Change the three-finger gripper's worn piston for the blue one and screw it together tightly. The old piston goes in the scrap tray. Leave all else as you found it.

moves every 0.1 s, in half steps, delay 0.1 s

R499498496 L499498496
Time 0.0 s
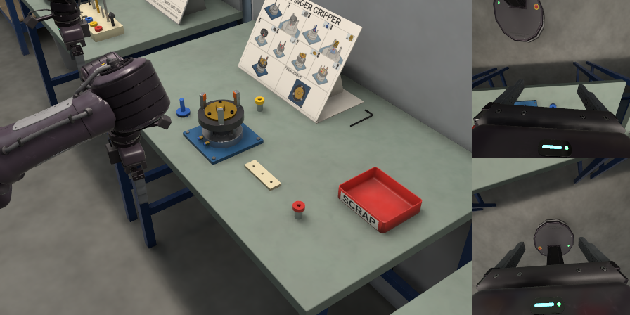C539 R435710482500600500541500409110e457610419 L391680565500600500460500591110e319588559

hold
L498498499499498498500
R499500498 L498498501499496496500
L499498504497494497500
L498498507495490495500
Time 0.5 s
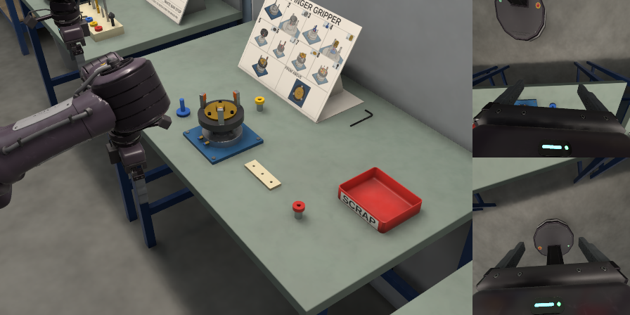C539 R435710482500600500541500409110e457610419 L391680566502600498457502590110e318589560

L500498506493488491500
L500500506493486490500
L500500508491484490500
L504502507488484489500e483536513
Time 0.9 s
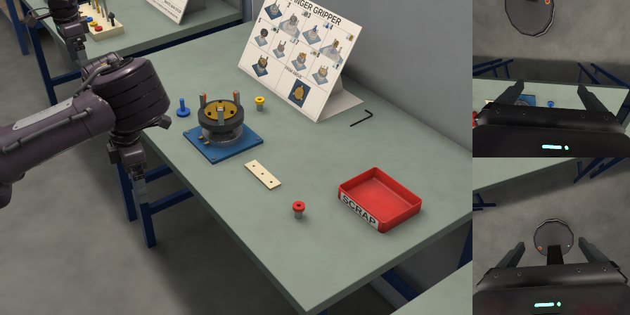C539 R435710482500600500541500409110e457610419 L391680569509599493448511585110e312594561

L506504507487484489500e482542516
L508508506484482488500e482546516
L510510505482482487500e484548515
L515512500480482487500e486554516
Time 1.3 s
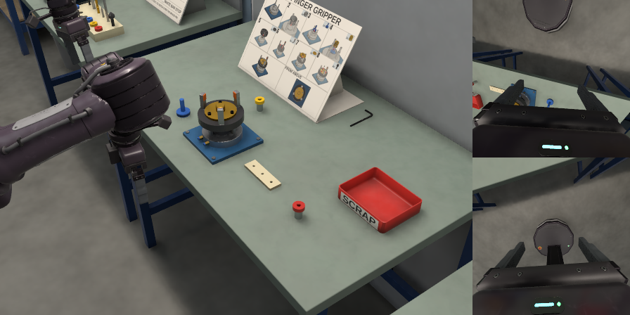C539 R435710482500600500541500409110e457609419 L394682571520596482439526575110e307603563

L519514495480484487500e495558518
L526516490478486488500e500562521
L534516486478488488500e509566523
L539518483478490490500e515562523
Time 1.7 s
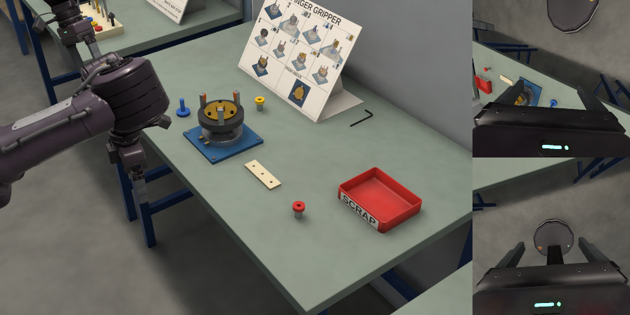C539 R435710482500600500541500409110e457610419 L400686569531590469435544562110e306616567

L543518477477492492500e524560524
L548516472477496492500e532562526
L553512468479500493500e541554526
L557510465482502495500
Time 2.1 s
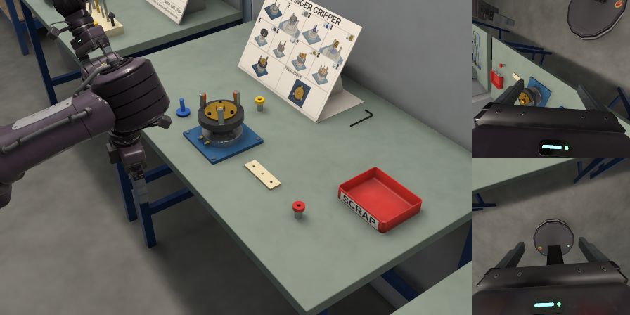C539 R435710483500600500540500409110e457610419 L411689564538581455436558551110e312628572

L557508461483502499500
L559504460487504499500e562536522
L557500461490506501500e566518519
L556496463494508502500e567498516
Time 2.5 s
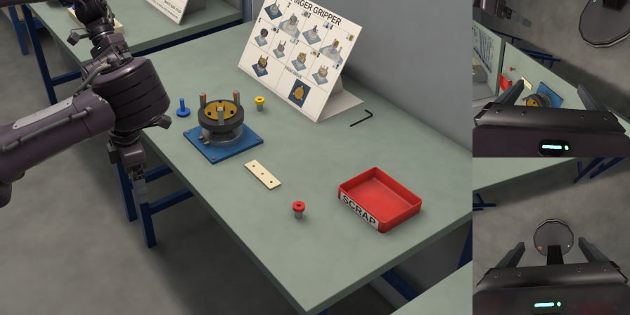C539 R435710483500600500541500409110e457609419 L424691556536576445438563546110e325635576

L551498467499508504500e570492513
L544496473503508510500e574482512
L537500475506506513500e572476504
L529498485511502516500e566472504
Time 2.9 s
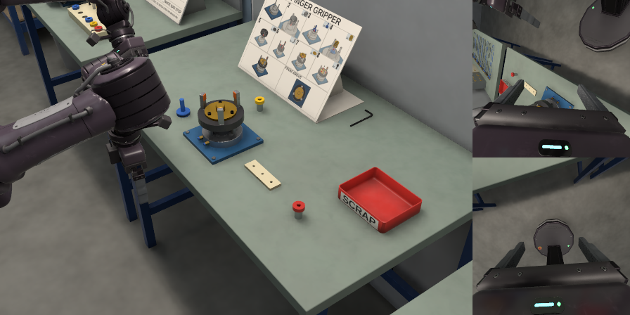C539 R435710482500600500541500409110e457610419 L434691551527578444436558550110e340632578

L519502495516500518500e562462499
L512502505520496519500e555456495
L504500513523494521500e553450489
L500498523523492521500e548446486
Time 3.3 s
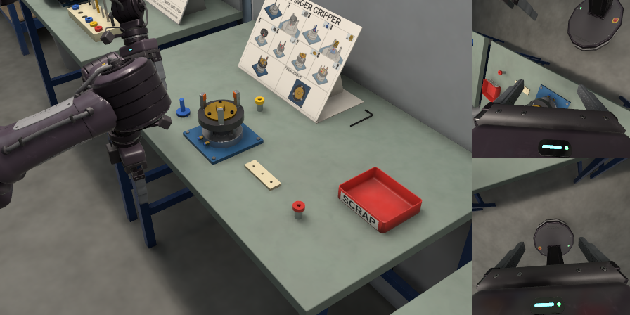C539 R435710482500600500541500409110e457610419 L437692553514590458426538556110e351622577

L499492532524490518500e541448484
L495486539525488516500e535452484
L492482544527486515500e530450481
L492480544527486513500e527452480
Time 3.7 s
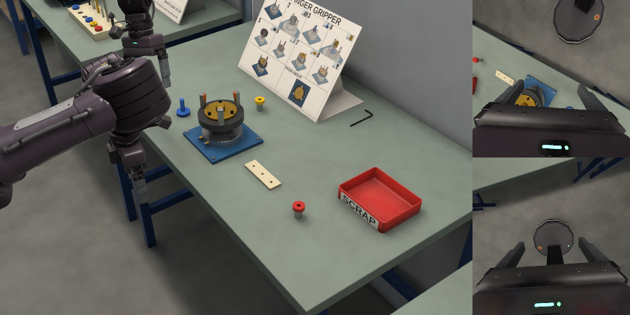C539 R435710482500600500541500409110e457609419 L437689561507596474418520554110e357611574

L492476544524488510500e524458481
L491474542521488509500e517460480
L490474538521488507500e515466481
L490476532518490505500e512472484
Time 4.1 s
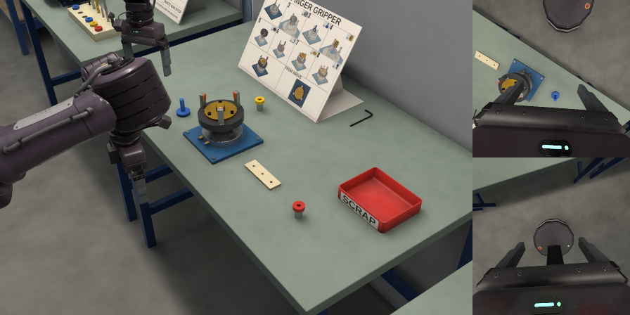C539 R435710482500600500541500409110e457610419 L435684571502600491413506548110e360602570

L491478526514492504500e513476486
L493482519509494504500e511482488
L493488512507496502500e510488491
L497492505504498501500
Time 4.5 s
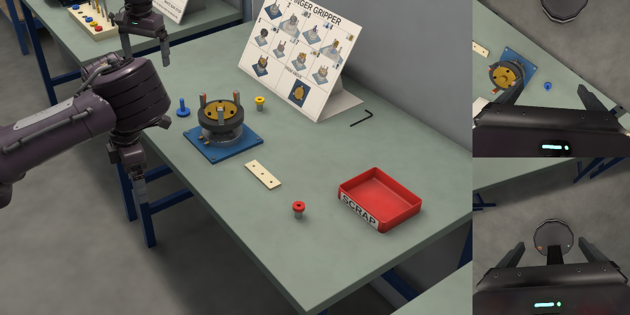C539 R435710482500600500541500409110e457610419 L434681576500600499410500544110e360598568

hold
hold
L497498497
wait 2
L496496495
L496496493
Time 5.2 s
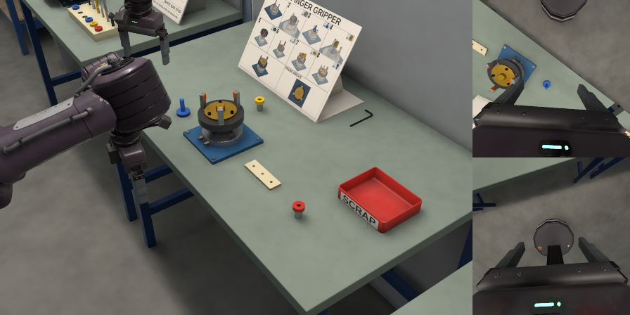C539 R435710482500600500541500409110e457610419 L434680576500600500410500544110e360598568

hold
hold
hold
R499470496e495480495
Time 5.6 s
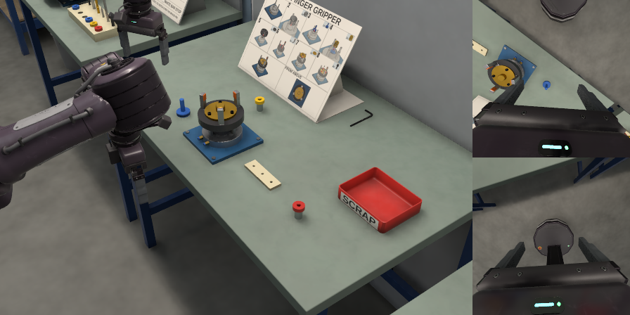C539 R435710482500600500541500409110e457610419 L433680576500600500410500544110e360598568

R497444497e483450492
R497458497e484458496
hold
hold
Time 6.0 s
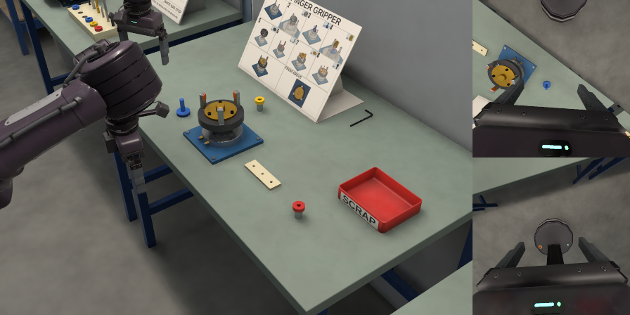C539 R435702482500600500541500409110e455602417 L433680576500600500410500544110e360598568

hold
hold
hold
R496498495
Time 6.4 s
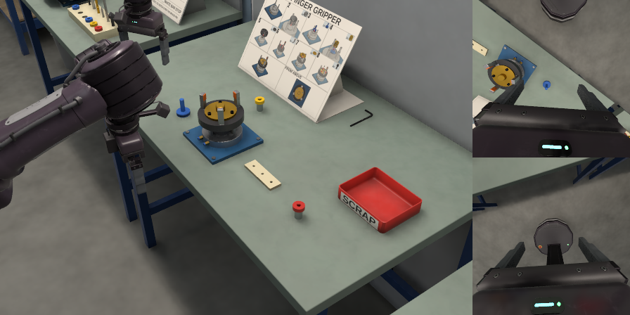C539 R435702482500600500540500409110e455602417 L433680576500600500410500544110e360598568

R496496495
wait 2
R499500496
hold
B501500499
